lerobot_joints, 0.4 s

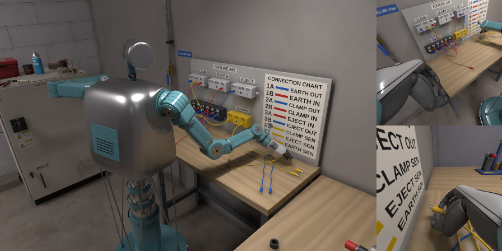R joints 30 15 21 69 -41 -69 120, 514 -613 31, 55 -36 -75, -55 -83 0, 3, tips 18 34 106, 19 59 108, 7 45 63. L joints 95 111 -92 126 120 -54 -12, 312 353 231, -18 -38 -91, -91 42 0, 8, tips 18 -30 107, 18 -63 108, 6 -43 74. Torso joints 318. Base. Camera -753 -905 790, 73 54 -41, 57 -82 -6
{"right_j1.pos": 30.2, "right_j2.pos": 15.3, "right_j3.pos": 20.7, "right_j4.pos": 69.4, "right_j5.pos": -41.3, "right_j6.pos": -69.4, "right_j7.pos": 119.7, "right_grip.pos": 3, "right_thumb_x.pos": 18.3, "right_thumb_y.pos": 33.9, "right_thumb_z.pos": 105.7, "right_index_x.pos": 18.6, "right_index_y.pos": 58.8, "right_index_z.pos": 108.0, "right_middle_x.pos": 6.6, "right_middle_y.pos": 44.9, "right_middle_z.pos": 62.6, "left_j1.pos": 95.2, "left_j2.pos": 110.7, "left_j3.pos": -92.4, "left_j4.pos": 126.5, "left_j5.pos": 120.2, "left_j6.pos": -54.4, "left_j7.pos": -12.2, "left_grip.pos": 8, "left_thumb_x.pos": 17.6, "left_thumb_y.pos": -30.4, "left_thumb_z.pos": 106.6, "left_index_x.pos": 18.1, "left_index_y.pos": -63.4, "left_index_z.pos": 107.6, "left_middle_x.pos": 6.5, "left_middle_y.pos": -43.4, "left_middle_z.pos": 74.2, "t1.pos": 318.1, "forward.pos": 0.0, "left.pos": 0.0, "turn_left.pos": 0.0}

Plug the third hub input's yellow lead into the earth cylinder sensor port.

{"right_j1.pos": 15.1, "right_j2.pos": 12.9, "right_j3.pos": 19.0, "right_j4.pos": 98.2, "right_j5.pos": -36.6, "right_j6.pos": -73.6, "right_j7.pos": 117.0, "right_grip.pos": 0, "right_thumb_x.pos": 19.0, "right_thumb_y.pos": 41.9, "right_thumb_z.pos": 102.6, "right_index_x.pos": 20.3, "right_index_y.pos": 48.5, "right_index_z.pos": 102.7, "right_middle_x.pos": 6.5, "right_middle_y.pos": 44.9, "right_middle_z.pos": 63.4, "left_j1.pos": 95.2, "left_j2.pos": 110.7, "left_j3.pos": -92.3, "left_j4.pos": 126.5, "left_j5.pos": 120.2, "left_j6.pos": -54.4, "left_j7.pos": -12.1, "left_grip.pos": 8, "left_thumb_x.pos": 17.5, "left_thumb_y.pos": -30.4, "left_thumb_z.pos": 106.6, "left_index_x.pos": 18.1, "left_index_y.pos": -63.2, "left_index_z.pos": 107.6, "left_middle_x.pos": 6.6, "left_middle_y.pos": -43.3, "left_middle_z.pos": 73.9, "t1.pos": 317.6, "forward.pos": 0.0, "left.pos": 0.0, "turn_left.pos": 0.0}
